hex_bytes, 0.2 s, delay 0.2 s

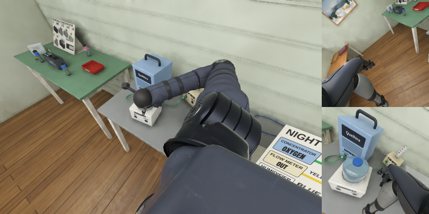R -57 525 445, -19 97 12, 54 0 84, 71, tips 16 -12 123, 15 104 124, 6 44 74, -10 40 66, -22 39 59. L -438 270 -60, 0 100 0, 85 0 -53, 96, tips 15 12 123, 21 -106 124, 4 -106 125, -13 -107 122, -28 -104 102. Base. Head -58 50. Camera 738, 0 77 64, 100 0 0

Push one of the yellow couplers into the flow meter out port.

80080080080080080043680080080080080080080080080080080080080080080080080080080080080000080080080080080080080080080080080080080080080075B800801800800
